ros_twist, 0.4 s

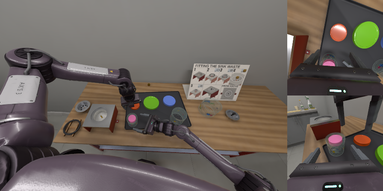R 391 113 63, 16 93 -34, 99 -17 0, 102. L 473 175 109, 14 -2 -99, 41 -91 8, 97. Base. Camera 130 18 680, 62 14 -77, 22 -97 0

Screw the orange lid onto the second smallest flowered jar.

right_twist: {linear: {x: 0.001, y: -0.001, z: 0.000}, angular: {x: 0.00, y: 0.00, z: 0.00}}
right_gripper: {position: 0.102}
left_twist: {linear: {x: 0.145, y: 0.028, z: -0.087}, angular: {x: -0.08, y: 0.25, z: 1.19}}
left_gripper: {position: 0.097}
cmd_vel: {linear: {x: 0.000, y: 0.000}, angular: {z: 0.000}}
